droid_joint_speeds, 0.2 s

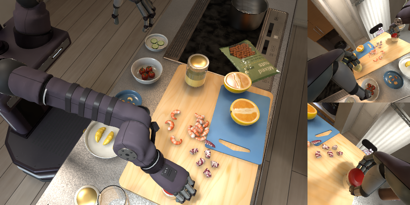R joints 1 67 9 39 -38 40 14, 877 -240 95, 2 -1 -100, 100 1 2, 55, tips 15 9 140, 21 79 140, 4 79 140, -12 74 136, -27 76 121. L joints -86 11 -66 114 -32 33 43, 571 124 320, 4 -10 -99, -100 -4 -4, 89, tips 15 9 140, 21 -95 141, 4 -95 141, -12 -95 136, -27 -98 120. Torso joints 534. Camera 920 -481 874, -23 52 -82, 91 41 0

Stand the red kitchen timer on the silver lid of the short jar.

[-0.03, -0.14, 0.05, 0.07, 0.03, 0.09, -0.10, 0.65, 0.000, 0.000, 0.000, 0.000, 0.000, 0.000, 0.000, 0.000, 0.000, 0.000, 0.000, 0.000, 0.000, 0.000, 0.000, -0.10, 0.00, -0.22, 0.21, -0.01, -0.45, 0.28, 0.21, 0.000, 0.000, 0.000, 0.000, 0.000, 0.000, 0.000, 0.000, 0.000, 0.000, 0.000, 0.000, 0.000, 0.000, 0.000, 0.000]
